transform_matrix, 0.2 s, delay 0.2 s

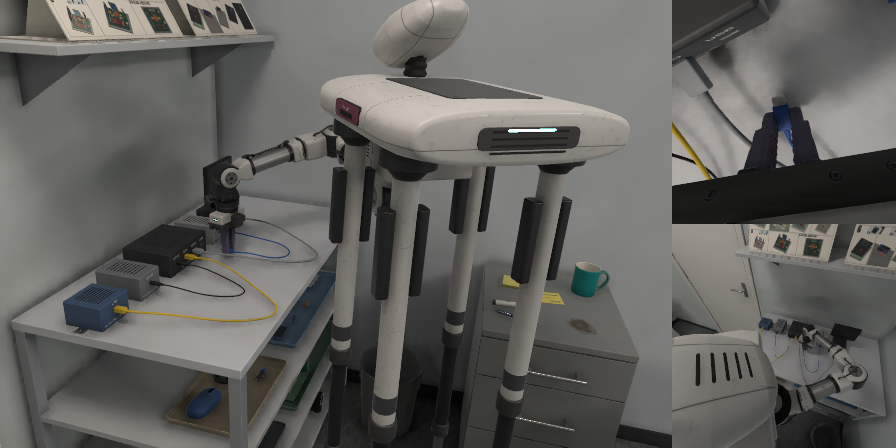R 526 384 36, 0 1 -100, 73 -68 0, 15. Base. Camera -950 537 686, 89 -29 -36, -30 -95 4
matrix: 0.685 0.729 0.001 0.526 0.729 -0.685 0.005 0.384 0.005 -0.003 -1.000 0.036; gripper: 0.015
base: 0.000 0.000 0.000

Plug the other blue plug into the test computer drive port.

matrix: 0.568 0.823 0.000 0.539 0.823 -0.568 0.004 0.411 0.003 -0.002 -1.000 0.044; gripper: 0.000
